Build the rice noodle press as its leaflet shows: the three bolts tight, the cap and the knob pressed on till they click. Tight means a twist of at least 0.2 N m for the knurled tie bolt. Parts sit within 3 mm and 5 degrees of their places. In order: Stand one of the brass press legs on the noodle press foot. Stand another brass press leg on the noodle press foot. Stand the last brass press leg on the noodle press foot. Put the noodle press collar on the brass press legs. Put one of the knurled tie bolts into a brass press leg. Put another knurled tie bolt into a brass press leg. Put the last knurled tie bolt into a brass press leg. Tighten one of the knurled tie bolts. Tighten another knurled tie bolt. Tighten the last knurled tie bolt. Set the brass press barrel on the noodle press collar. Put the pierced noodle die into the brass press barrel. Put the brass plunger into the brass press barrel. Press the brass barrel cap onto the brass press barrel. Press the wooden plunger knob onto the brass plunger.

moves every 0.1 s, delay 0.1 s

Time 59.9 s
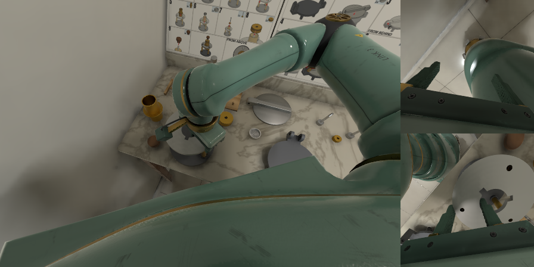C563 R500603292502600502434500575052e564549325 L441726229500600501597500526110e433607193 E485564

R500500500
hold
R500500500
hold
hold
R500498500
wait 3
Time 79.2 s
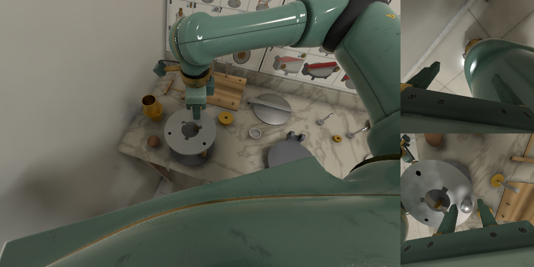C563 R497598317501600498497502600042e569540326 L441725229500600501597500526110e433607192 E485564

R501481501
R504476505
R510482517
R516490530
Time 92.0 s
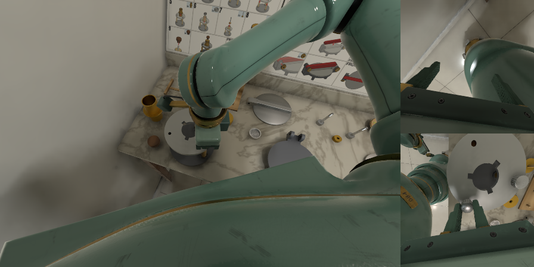C563 R503596290501600498497502600024e565531327 L441725229500600501597500526110e433607193 E485564

R500505500
R500504500
R500503500
R500503500
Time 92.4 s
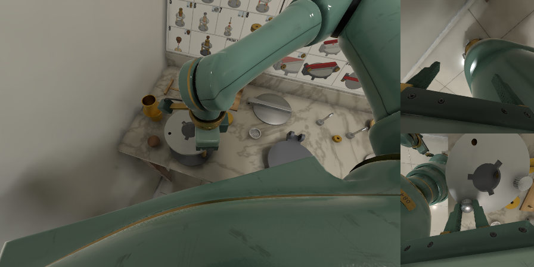C563 R503598291501600498496502600024e565533327 L441725229500600501597500526110e433607193 E485564

R500503500
R500502499
R500499499
hold
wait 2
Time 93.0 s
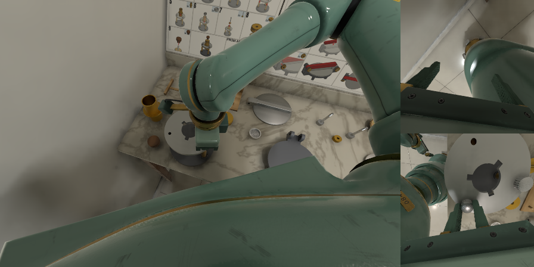C563 R503599291501600498497502600024e565534327 L441725229500600501597500526110e433607192 E485564

hold
hold
R500500499500500500518
hold
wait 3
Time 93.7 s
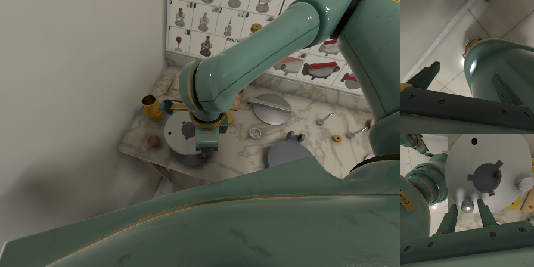C563 R503599291501600498497502600042e565534327 L441725229500600501597500526110e433607193 E485564

hold
R500494500
R500487500
R500479502
R500475507
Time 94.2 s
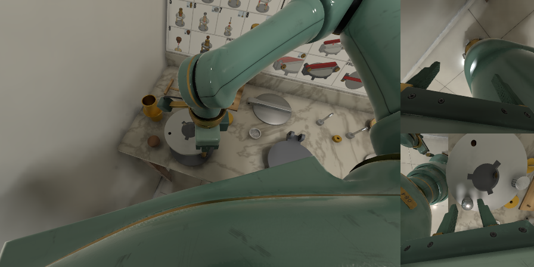C563 R503596291501600498497502600042e565532327 L441725229500600501597500526110e433607193 E485564

R502481522
R505490535
R506497543
R506499545
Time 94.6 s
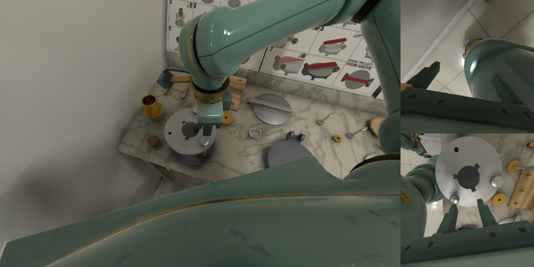C563 R504589301501600498497502600042e571527326 L441725229500600501597500526110e433607193 E485564

R507499545e517509496
R507499545e514509497
R507500546e510508498
R506501546
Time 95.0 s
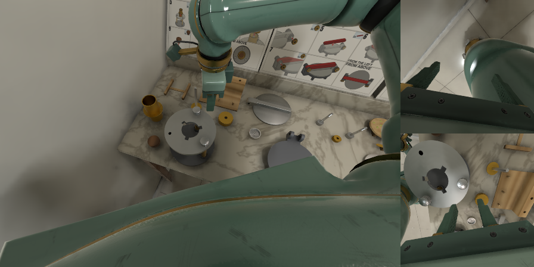C563 R507589320501600497496503600042e579530325 L441725229500600501597500526110e433607193 E485564

R504499546
R504500546
R504500547
R504499547
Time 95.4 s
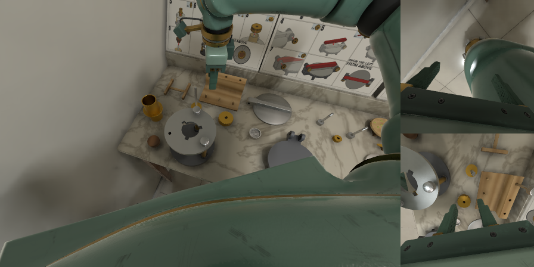C563 R509589340501600497497503600042e580532324 L441725229500600501597500526110e432607192 E485564

R503499546
R504500546
R504501546
R504502545
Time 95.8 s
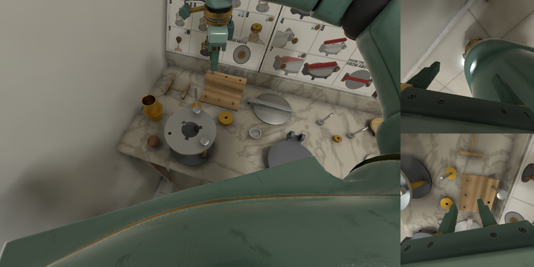C563 R510589359501600497497503600042e575534325 L441725229500600501597500526110e433607192 E485564

R504505543
R503510540
R502519526
R500526512
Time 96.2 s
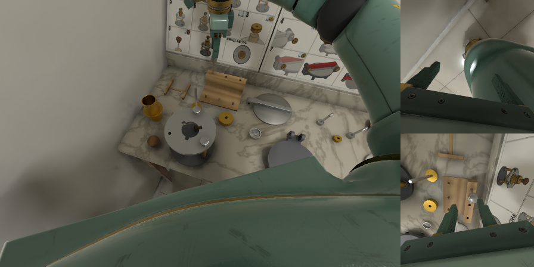C563 R512592376501600497497503600042e566536327 L441725229500600501597500526110e433607192 E485564

R500524503
R500516500
R500508500
hold
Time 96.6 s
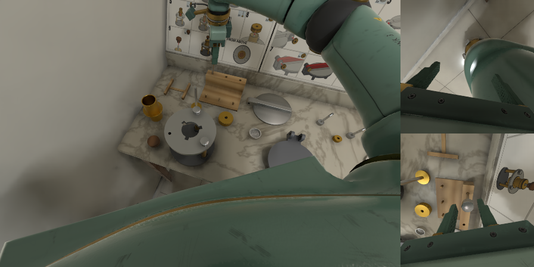C563 R512600378501600498497502600042e564542327 L441725229500600501597500526110e432607192 E485564

hold
hold
R501499500500500500492
hold
hold
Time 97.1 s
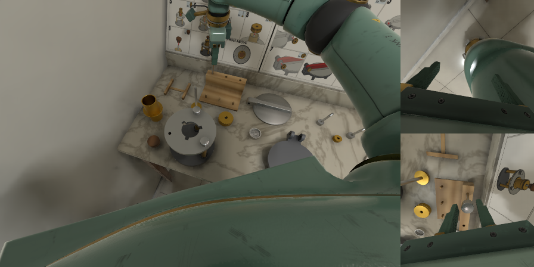C563 R512601378501600498497502600034e564542327 L441725229500600501597500526110e433607192 E485564

R500500500
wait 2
R500499500500500500492
hold
R500499500500500500492
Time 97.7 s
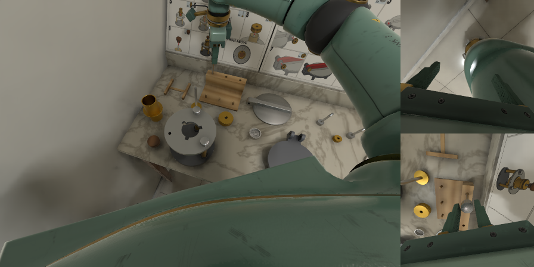C563 R512601378501600498497502600026e563542327 L441725229500600501597500526110e432607192 E485564

hold
hold
R500500499
R500500499500500500492
hold
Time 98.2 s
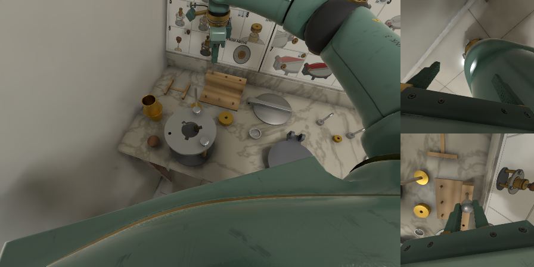C563 R512601378501600498497502600024e563542327 L441725229500600501597500526110e432607192 E485564

R500500500500500500500
R500499500
R500495500
R500489500
R500480499
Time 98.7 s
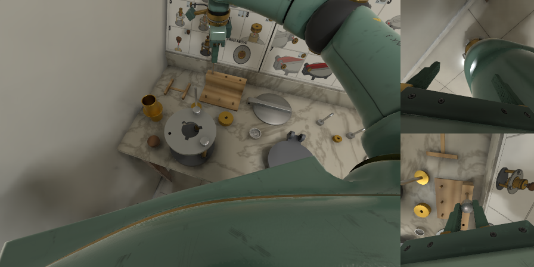C563 R512599378501600498496502600024e563542327 L441725229500600501597500526110e433607192 E485564

R500472499
R500465499
R499460498
R498457497
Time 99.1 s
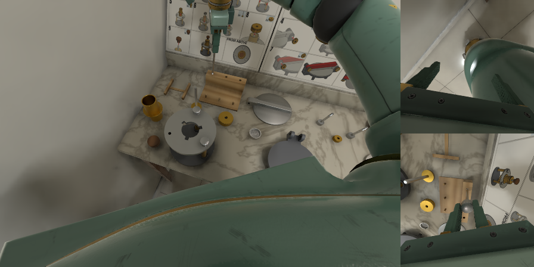C563 R512587378501600498497502600024e564536327 L441725229500600501597500526110e432607192 E485564

R498458495
R496460489
R494466483
R490473475
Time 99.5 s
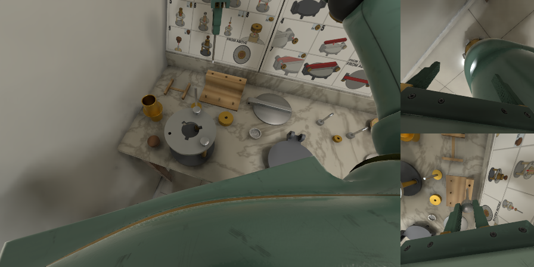C563 R511571375501600498497502600024e564527327 L441725229500600501597500526110e432607192 E485564

R486481468
R483489464
R483496463
R483500463
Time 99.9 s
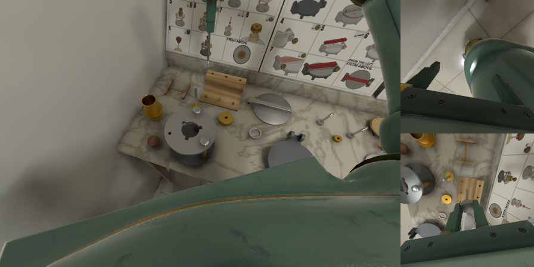C563 R505564362501600499497501600024e567521326 L441725229500600501597500526110e432607192 E485564

R483499462
R482500461
R481502461
R481501461
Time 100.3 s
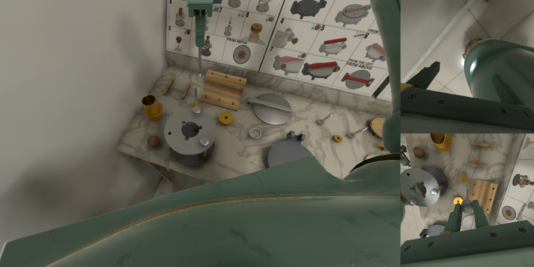C563 R498564347501600499497501600024e567518325 L441725229500600501597500526110e432607192 E485564

R482500461
R483500462
R483500462
R483499462
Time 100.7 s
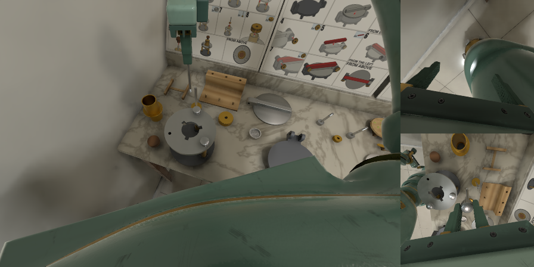C563 R491564331501600499497501600024e564515325 L441725229500600501597500526110e432607192 E485564

R483499461
R484499462
R485500462
R484500462
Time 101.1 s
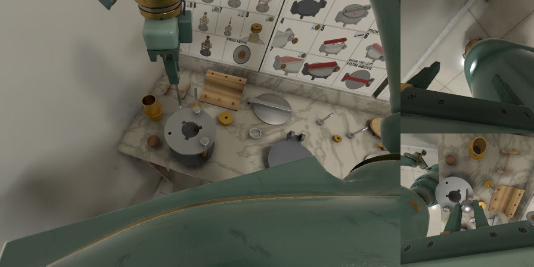C563 R484564315501600498497502600024e557511324 L441725229500600501597500526110e433607192 E485564

R484501464
R485503470
R488506477
R493509487
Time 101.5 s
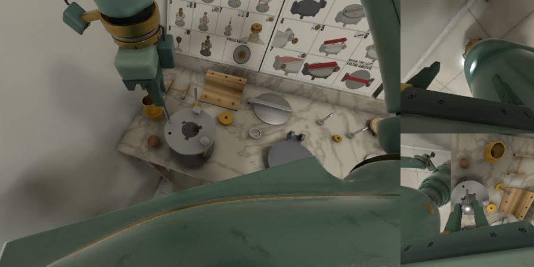C563 R478565301502600498497502600024e548507322 L441725229500600501597500526110e433607192 E485564

R498509495
R500506499
hold
hold
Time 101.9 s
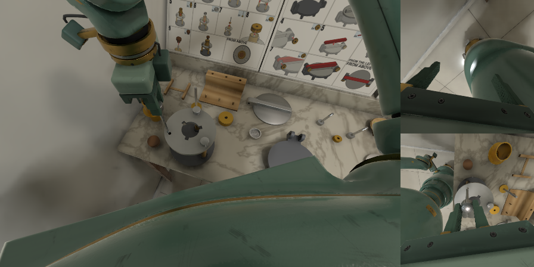C563 R476569299501600498497502600024e545509322 L441725229500600501597500526110e433607192 E485564

hold
R502501500
R503502500
R503503500
R501503500
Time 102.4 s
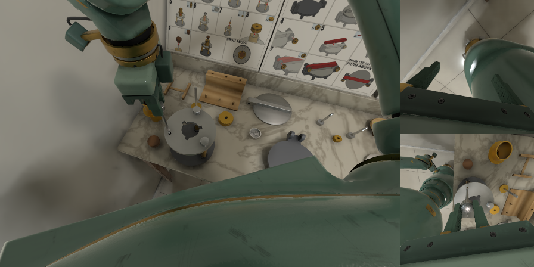C563 R477569299501600498497502600024e546509322 L441725229500600501597500526110e432607192 E485564

R500502500
hold
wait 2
R500500500
R500501500
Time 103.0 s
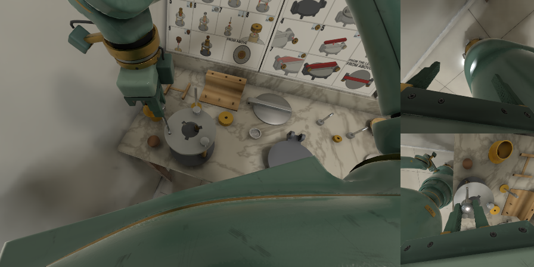C563 R477570299501600498497502600024e546510323 L441725229500600501597500526110e432607192 E485564

R500502500
R500503499
R500503499
R500503499
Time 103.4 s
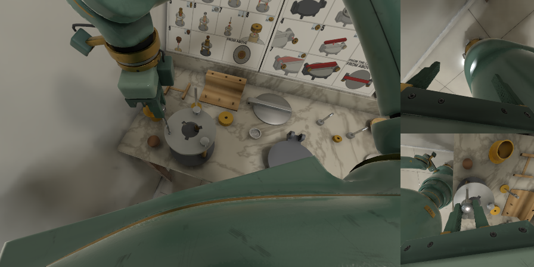C563 R477572299501600498497502600024e546511323 L441725229500600501597500526110e433607192 E485564

R500503500
R500504500
R500504500
R500504499
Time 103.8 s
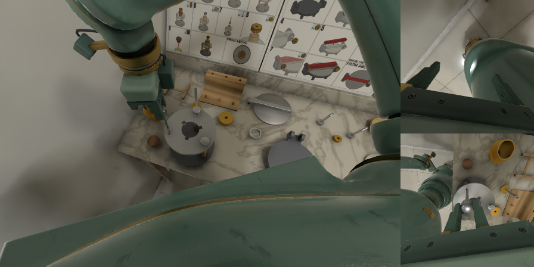C563 R477573299501600498497502600024e546512323 L441725229500600501597500526110e433607192 E485564

R500504499
R500504499
R501505500e501507502
R501505500
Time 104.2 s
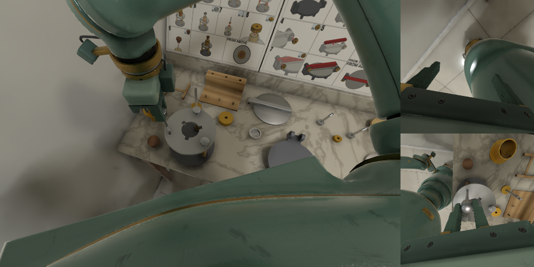C563 R477575299501600498497502600024e545513323 L441725229500600501597500526110e433607192 E485564

R501506500
R500505499
R500505499
R500505499
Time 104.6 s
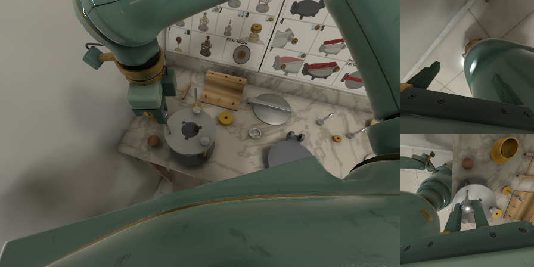C563 R477578299501600498497502600024e545516324 L441725229500600501597500526110e433607193 E485564

R501506500
R501505500
R501505500
R501506500
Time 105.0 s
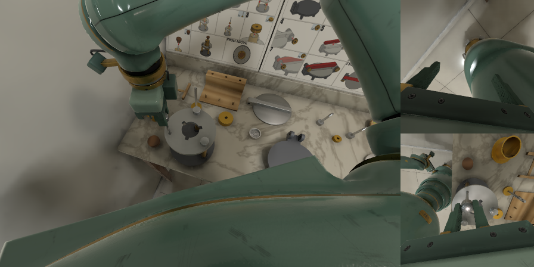C563 R477580299501600498497502600024e545518324 L441725229500600501597500526110e433607193 E485564

R501506500
R500505499
R500505499
R500505500
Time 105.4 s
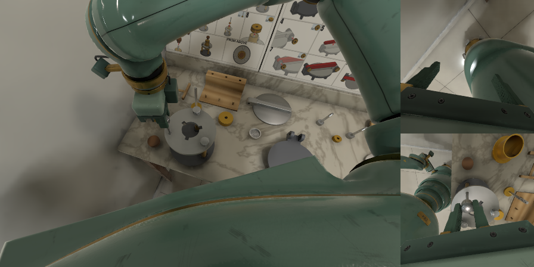C563 R477583299501600498497502600024e545519325 L441725229500600501597500526110e433607193 E485564

R500505500
R500505500
R500506500
R500506500
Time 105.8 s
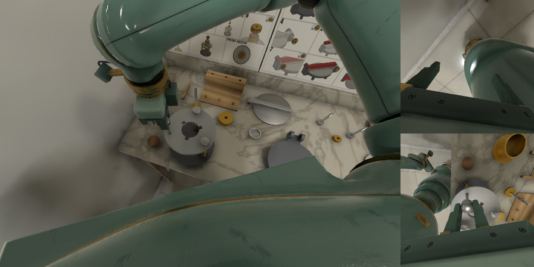C563 R477585299501600498497502600024e545521325 L441725229500600501597500526110e433607193 E485564

R500505499
R500505499
R500505499
R500504500
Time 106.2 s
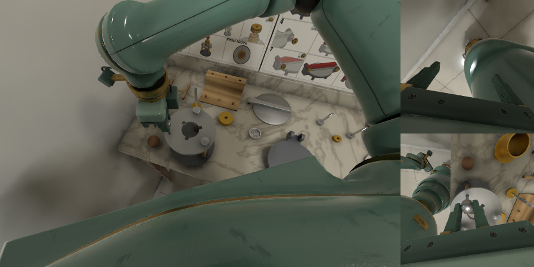C563 R477588299501600498497502600024e544523325 L441725229500600501597500526110e433607193 E485564

R501504500
R501505500
R501506500
R500506500
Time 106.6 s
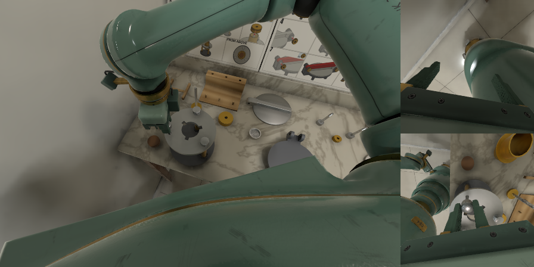C563 R477591299501600498497502600024e544525325 L441725229500600501597500526110e433607193 E485564

R500505500
R500505500
R500505499
R500505499
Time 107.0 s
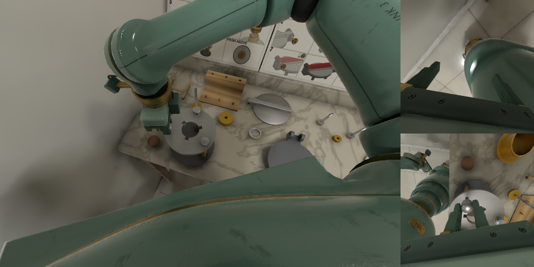C563 R477593299501600498497502600024e544527326 L441725229500600501597500526110e433607193 E485564

R500505500
R500505500
R500505500
R500505499
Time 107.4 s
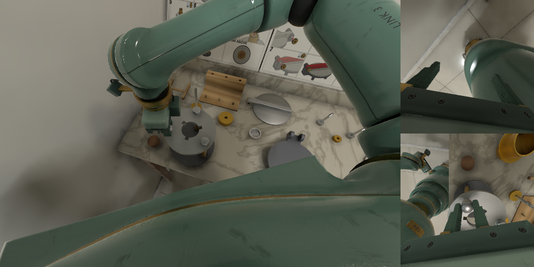C563 R477595299501600498497502600024e544528326 L441725229500600501597500526110e433607193 E485564

R501505499
R501504499
R500504500
R500504500
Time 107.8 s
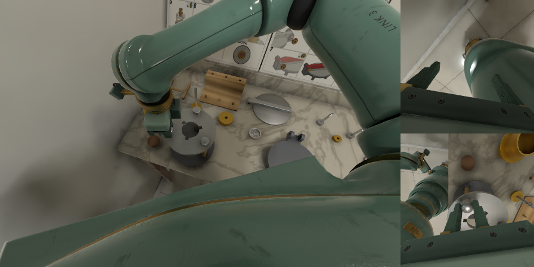C563 R477597299501600498497502600024e544529326 L441725229500600501597500526110e433607193 E485564

R500503499e499507500
R501502499e500506500
R501502500
R501502500
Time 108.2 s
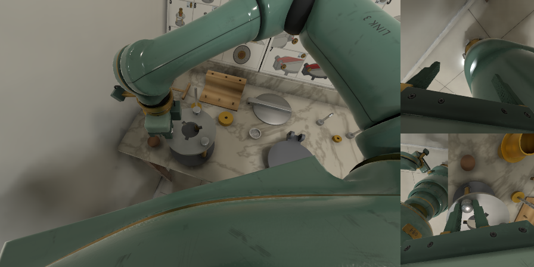C563 R477599299501600498497502600024e544532326 L441725229500600501597500526110e433607192 E485564

R501499500
hold
hold
hold
hold
hold
R501499500500500500506
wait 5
R501499500500503499500
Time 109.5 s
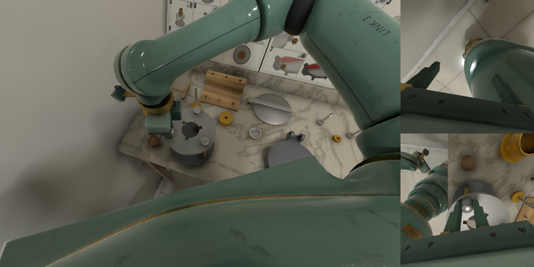C563 R477599299501600498497502600024e544532326 L441725229500600501597500526110e433607193 E485564

R501499500500509499500
R501499500500514500500
R501499500500516500500
R501499500500516500500
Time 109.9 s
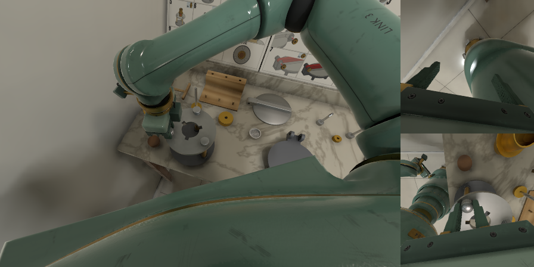C563 R477599299501600498510502599024e544530326 L441725229500600501597500526110e433607193 E485564

R501499500500516500500
R501499500500516500500
R501499500500516500500
R501499500500517500500
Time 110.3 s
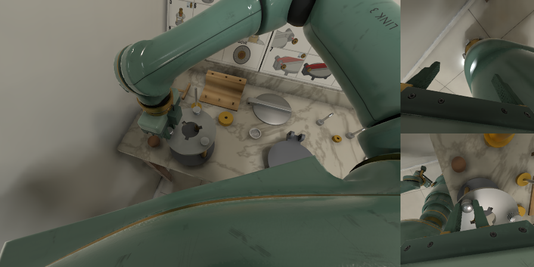C563 R477599299500600498533502595024e543528326 L441725229500600501597500526110e433607193 E485564

R501499500500517499500
R501499500500516499500
R501499500500516500500
R501499500500516500500
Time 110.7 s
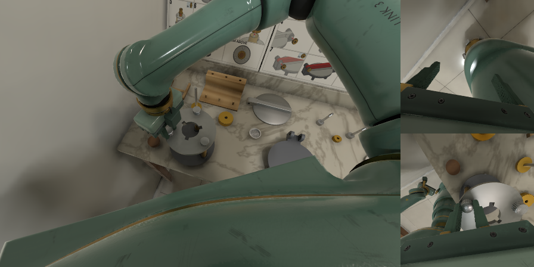C563 R477599299500600498556502583024e542525325 L441725229500600501597500526110e433607193 E485564

R501499500500516500500
R501499500500517500500
R501499500500517500500
R501499500500516500500
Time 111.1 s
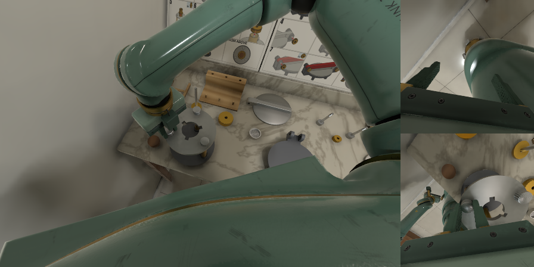C563 R478599299500600498572502570024e542523325 L441725229500600501597500526110e433607193 E485564

R501499500500516500500
R501499500500514500500
hold
hold
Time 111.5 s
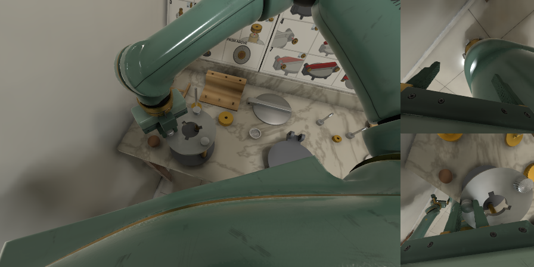C563 R478599299499600498584502553024e541520324 L441725229500600501597500526110e433607193 E485564

hold
R501499500500508499500
R501499500500523499500
R501499500500536500500
